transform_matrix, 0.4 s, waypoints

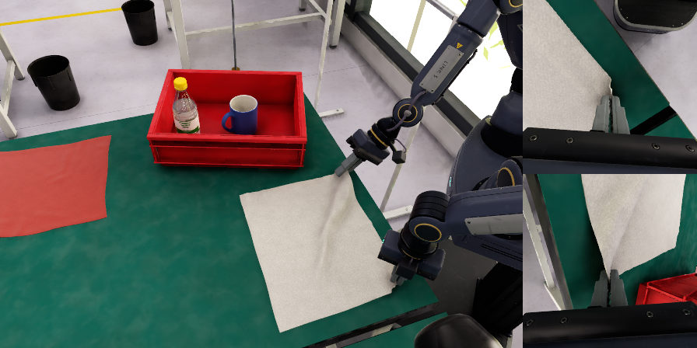R 446 191 21, 47 46 -75, 54 53 66, 2. L 237 423 20, 0 0 -100, -100 0 0, 2. Camera 323 910 791, 30 -60 -75, -89 -46 1
right matrix: -0.703 0.537 0.467 0.446 0.712 0.530 0.462 0.191 0.001 0.657 -0.754 0.021; gripper: 0.002
left matrix: 0.003 -1.000 -0.002 0.237 -1.000 -0.003 0.001 0.423 -0.001 0.002 -1.000 0.020; gripper: 0.002

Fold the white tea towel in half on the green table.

right matrix: -0.702 0.519 0.487 0.445 0.712 0.512 0.481 0.191 0.001 0.684 -0.729 0.020; gripper: 0.003
left matrix: 0.003 -1.000 -0.003 0.234 -1.000 -0.003 0.001 0.423 -0.001 0.003 -1.000 0.019; gripper: 0.004
